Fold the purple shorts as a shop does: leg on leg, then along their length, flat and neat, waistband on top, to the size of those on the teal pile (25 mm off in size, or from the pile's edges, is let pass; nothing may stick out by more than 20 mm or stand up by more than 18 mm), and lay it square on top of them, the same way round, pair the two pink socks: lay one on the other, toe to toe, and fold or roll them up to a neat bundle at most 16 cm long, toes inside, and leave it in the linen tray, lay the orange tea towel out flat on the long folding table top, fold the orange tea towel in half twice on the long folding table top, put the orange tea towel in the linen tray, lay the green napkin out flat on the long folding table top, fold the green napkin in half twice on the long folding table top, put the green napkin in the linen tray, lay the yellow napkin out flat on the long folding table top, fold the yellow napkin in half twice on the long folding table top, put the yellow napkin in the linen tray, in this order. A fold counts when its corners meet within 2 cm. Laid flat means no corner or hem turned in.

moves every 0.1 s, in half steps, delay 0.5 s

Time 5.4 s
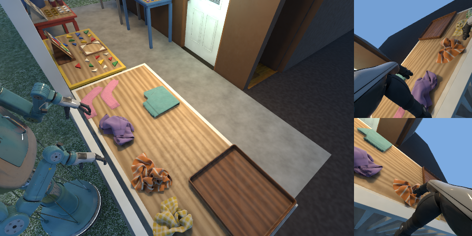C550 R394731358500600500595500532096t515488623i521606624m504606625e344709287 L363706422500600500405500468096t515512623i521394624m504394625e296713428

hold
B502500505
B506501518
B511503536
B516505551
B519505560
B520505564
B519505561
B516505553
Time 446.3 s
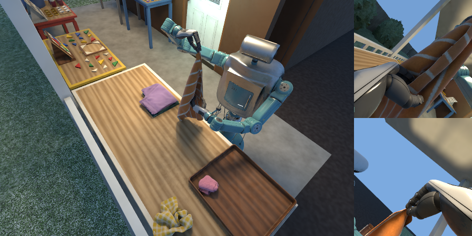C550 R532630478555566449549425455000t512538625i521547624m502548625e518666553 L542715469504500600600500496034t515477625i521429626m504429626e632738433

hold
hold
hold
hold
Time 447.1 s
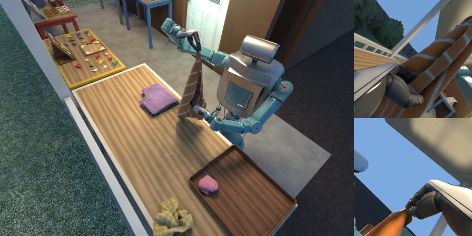C550 R532630478555566449549425455000t512538625i521547624m502548625e518666553 L542715469504500600600500496034t515477625i521429626m504429626e632738433

hold
hold
hold
hold
hold
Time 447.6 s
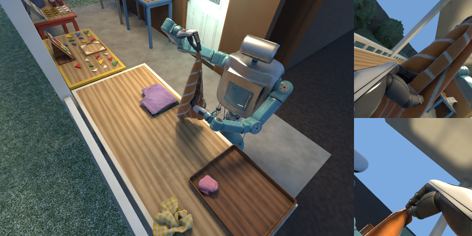C550 R532630478555566449549425455000t512538625i521547624m502548625e518666553 L542715469504500600600500496034t515477625i521429626m504429626e632738433

hold
hold
hold
hold
hold
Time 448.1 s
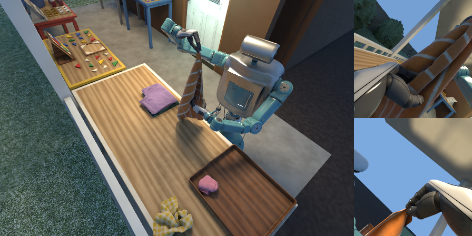C550 R532630478555566449549425455000t512538625i521547624m502548625e518666553 L542715469504500600600500496034t515477625i521429626m504429626e632738433

L495498494t500494500i500506500m500506500
L493496490
L493496492t500494500i500506500m500506500
L497498498500498500500t500495500i500506500m500506500
Lt500495500i500506500m500506500
Lt500495500i500506500m500506500
Lt500495500i500506500m500506500
Lt500495500i500506500m500506500
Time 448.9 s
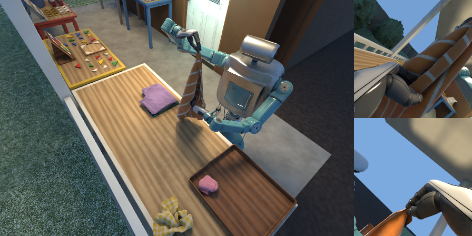C550 R532630478555566449549425455000t512538625i521547624m502548625e518666553 L541714468504500600600500496022t515472625i521435626m504434626e631736433

Lt499495499i500507499m500506499
Lt499494499i500507499m500506499
Lt500495500i500506500m500506500
Li500505499m500505500
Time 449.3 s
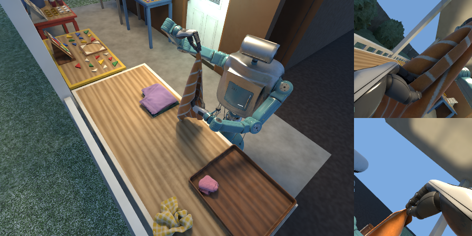C550 R532630478555566449549425455000t512538625i521547624m502548625e518666553 L541714468503500600600500497009t516466625i521442626m504442626e631737433

Lt500493500i500506499m500505500
Lt500492497i499505498m500503498
Lt502482494i498511496m501506497
Lt503474489i498517493m501509495
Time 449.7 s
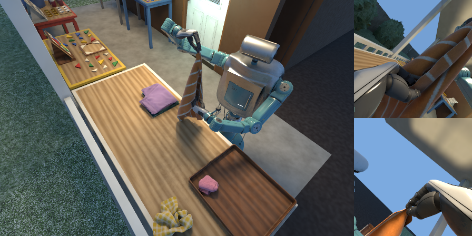C550 R532630478555566449549425455000t512538625i521547624m502548625e518666553 L541714468503500600600500497000t515462625i521448626m504449626e631737433

Lt504471488i498518492m501510495
Lt504471488i499518492
hold
hold
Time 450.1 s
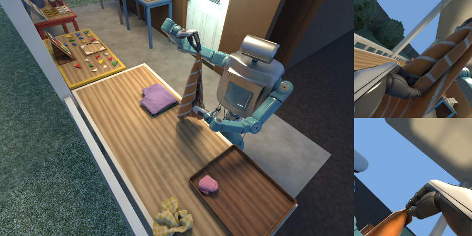C550 R532630478555566449549425455000t512538625i521547624m502548625e518666553 L541714468503500600600500497000t514463626i521450626m504451626e631737433

hold
hold
hold
hold
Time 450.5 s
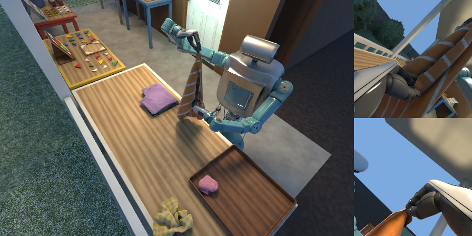C550 R532630478555566449549425455000t512538625i521547624m502548625e518666553 L541714468503500600600500497000t514463626i522452625m503452626e631737433

hold
hold
hold
hold
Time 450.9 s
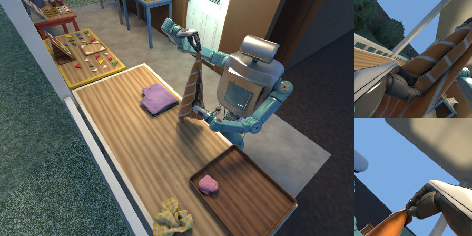C550 R532630478555566449549425455000t512538625i521547624m502548625e518666553 L541714468503500600600500497000t514463626i522452625m503452626e631737433

hold
hold
hold
hold
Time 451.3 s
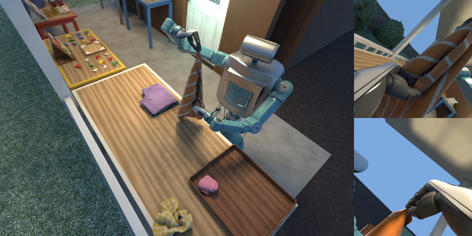C550 R532630478555566449549425455000t512538625i521547624m502548625e518666553 L541714468503500600600500497000t514463626i522452625m503452626e631737433

hold
hold
hold
hold
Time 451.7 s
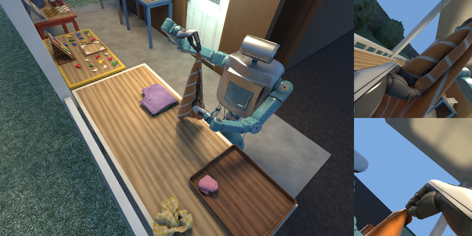C550 R532630478555566449549425455000t512538625i521547624m502548625e518666553 L541714468503500600600500497000t514463626i522452625m503452626e631737433

hold
hold
hold
hold
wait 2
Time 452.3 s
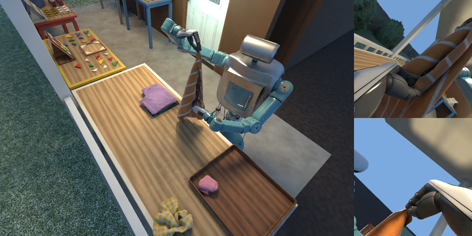C550 R532630478555566449549425455000t512538625i521547624m502548625e518666553 L541714468503500600600500497000t514463626i522452625m503452626e631737433

hold
hold
hold
hold
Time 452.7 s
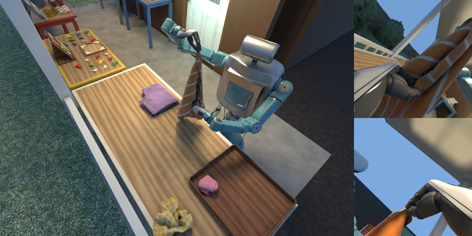C550 R532630478555566449549425455000t512538625i521547624m502548625e518666553 L541714468503500600600500497000t514463626i522452625m503452626e631737433

hold
R496504509500502500500 L506494489496494499500
R491510518500504500500 L512486477487488498500
R488516529500508500500 L521478466481482496500e540490450
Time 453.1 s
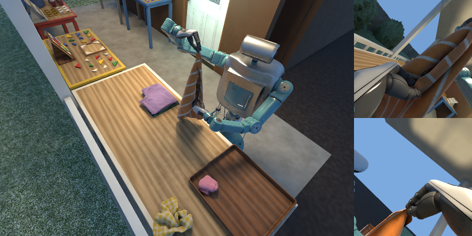C550 R532630478555566449549425455000t512538625i521547624m502548625e518666553 L541714468503500600600500497000t514463626i522452625m503452626e631737433

R486520535500510500500 L526470462476476495500
R484520538500512500500 L529470459474474495500
R487518538501512498500 L527468460474474495500
R485518536501512498500 L527468465474474495500
R486518535500512500500 L527464468474474495500
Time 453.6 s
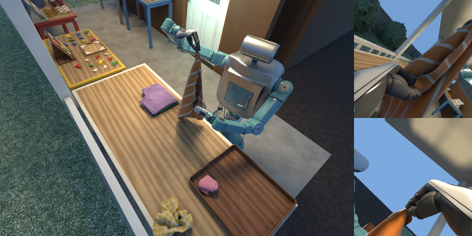C550 R531631481553566447547425454000t512538625i521547624m502548625e517668558 L543712464496508600600498504000t514463626i522452625m503452626e636736427

R487518530500512500500 L526462472474474495500
R488518529500510500500 L522462477474476495500
R491518526500510500500 L520462480470482500500
R492518524502508501500 L519462482467488508500
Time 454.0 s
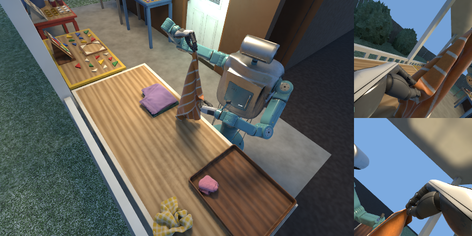C550 R528636489549566443542425449000t512538625i521547624m502548625e517673568 L548706455478527594597497524000t514462626i522452625m503452626e645730416

R492520524502508501500e512506537 L519462482464492511500
R492520524502506501500 L519462484464492511500
R492520524502506501500 L520460487466492509500
R492518521502508501500e512508531 L521460488466492509500
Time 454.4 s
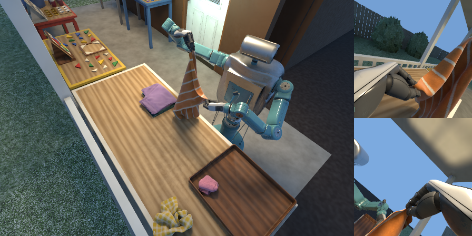C550 R525639495544566439538425446000t512539625i521547624m502548625e518676577 L552699449463545581592502540000t514462626i522452625m504452626e650721409

R493520520502508501500 L520460490464494511500
R494520521502506501500 L520460493464494511500
R493522520503506500500 L520460493464492511500
R494520518503508500500 L519458494464492511500
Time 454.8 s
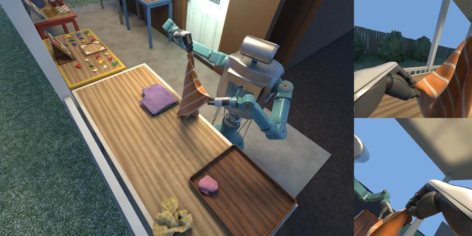C550 R523644499540567437536426444000t512539625i521547624m502548625e521678584 L556691445455561565588519543000t514462626i522452625m504452626e652714405

R495518516502508501500 L521456496464494511500
R495518516502508501500 L521456498464494511500
R495520516502506501500 L520456500466492509500
R496520515502506501500 L519456502466492509500t504471488
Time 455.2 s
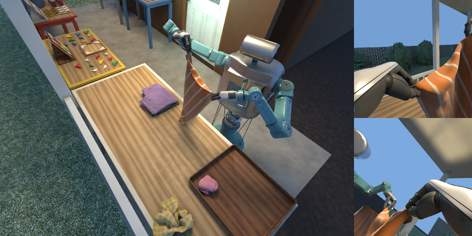C550 R522648504536568436533427441000t512539625i521547624m502548625e523681590 L560683443447571545584537540000t514462626i522452625m503452626e655706402

R496518515500508500500 L519456504464492511500
R497518510500508500500 L520456507464492511500
R498520509502508501500t508523489 L519456512464492511500
R501522506502506501500t508522489i498488493 L518456513466494509500
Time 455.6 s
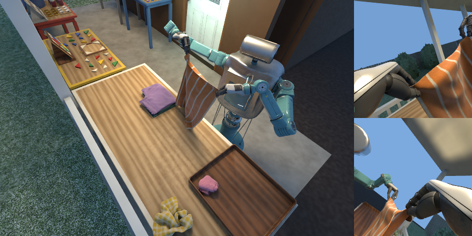C550 R521652507532569435530427438000t511541624i521546624m503546624e525684595 L564674441439576523578553533000t514462626i522452625m503452626e655697401

R501516506502506501500 L514464511472494507500
R499510504 L510474507481496506500
R499506502 L505488504490498503500
hold
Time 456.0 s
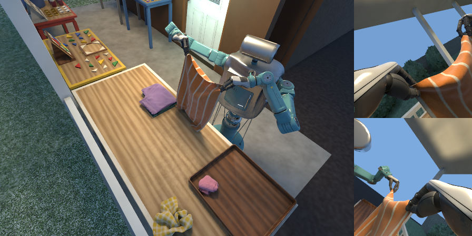C550 R520656509528569434527428436000t510548622i521541622m502549625e528686599 L568665442433574500572566522000t514462626i522452625m503452626e655689401

L500500500
hold
hold
hold
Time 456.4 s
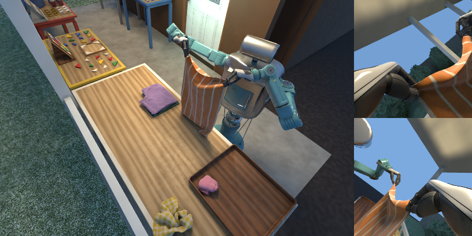C550 R520659510526570433526428435000t510548622i520541622m502549625e530688601 L570659443430570487569571514000t514462626i522452625m503452626e655683402

hold
hold
hold
hold
